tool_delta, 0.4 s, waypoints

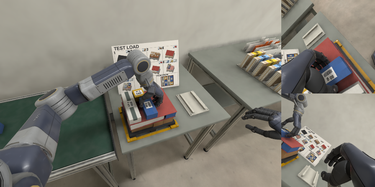R 404 437 263, -37 70 61, -36 -71 60, 21, tips 15 28 124, 21 65 126, 4 64 125, -13 65 122, -27 67 110. L 38 485 384, -30 95 -9, -91 -31 -27, 57, tips 15 -10 124, 21 -83 126, 4 -82 125, -13 -83 122, -27 -85 109. Base. Camera 642, 0 73 69, 100 0 0

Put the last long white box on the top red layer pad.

R500500500t500500500i500500500m500500500r500500500l500500500 L501512503496500500499t500500500i500500500m500501500r500500500l500500500 B500500500
